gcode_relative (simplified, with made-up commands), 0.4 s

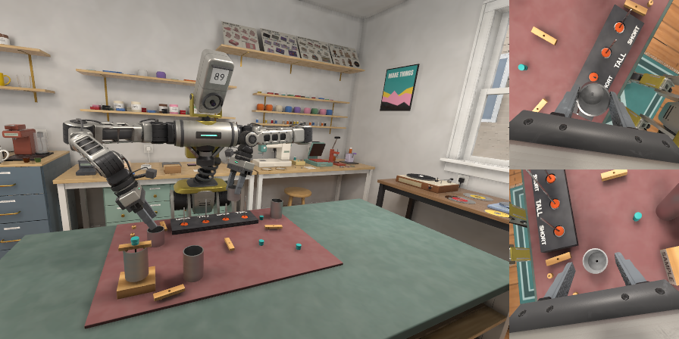R 456 -246 934, -1 50 -86, 100 1 0, 72. L 363 48 984, 9 -30 -95, -96 -27 -1, 51. Base. Camera 1206 -222 1269, -90 38 -22, 38 92 6

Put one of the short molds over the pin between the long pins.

T2 G91 G1 X4.0 Y-13.8 Z-4.3 A0.0 B0.0 C0.0 S45.4
